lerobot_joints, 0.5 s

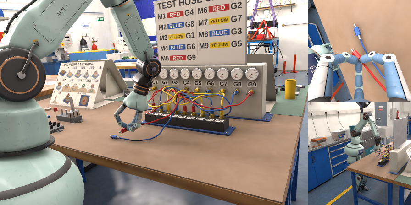R joints 9 34 115 24 45 21, 356 6 851, -25 32 -91, 57 -71 -41, 7, tips 0 -14 129, 11 4 131, -9 3 132. Torso joints 280. Base. Camera -315 -592 1179, 80 55 -25, 55 -83 -9
{"j1.pos": 9.4, "j2.pos": 33.9, "j3.pos": 114.8, "j4.pos": 24.5, "j5.pos": 44.8, "j6.pos": 20.9, "grip.pos": 5, "thumb_x.pos": 0.0, "thumb_y.pos": -13.6, "thumb_z.pos": 129.1, "index_x.pos": 11.0, "index_y.pos": 4.1, "index_z.pos": 131.4, "middle_x.pos": -8.9, "middle_y.pos": 2.5, "middle_z.pos": 132.2, "t1.pos": 280.0, "forward.pos": 0.0, "left.pos": 0.0, "turn_left.pos": 0.0}

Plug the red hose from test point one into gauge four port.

{"j1.pos": 12.4, "j2.pos": 26.0, "j3.pos": 115.6, "j4.pos": 27.6, "j5.pos": 52.2, "j6.pos": 27.5, "grip.pos": 0, "thumb_x.pos": 0.0, "thumb_y.pos": -12.7, "thumb_z.pos": 129.5, "index_x.pos": 3.3, "index_y.pos": 1.4, "index_z.pos": 126.8, "middle_x.pos": 0.1, "middle_y.pos": -0.1, "middle_z.pos": 125.8, "t1.pos": 280.0, "forward.pos": 0.3, "left.pos": 0.0, "turn_left.pos": 0.0}
